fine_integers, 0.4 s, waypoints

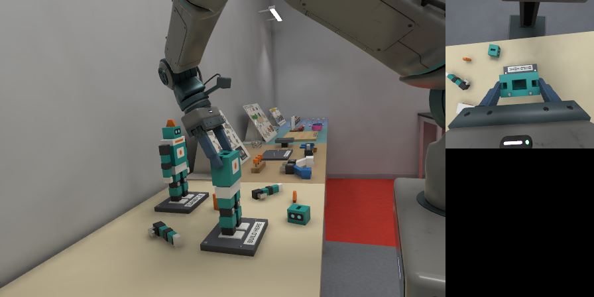R 504 -23 190, -41 -6 -91, -14 99 0, 76. Base. Camera 193 519 321, 49 -85 -17, -87 -48 -9
50371,-2349,19022,1952,-27123,421,7569,0,0,0

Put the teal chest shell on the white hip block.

50391,-2332,18766,1955,-27124,424,6491,2,0,1
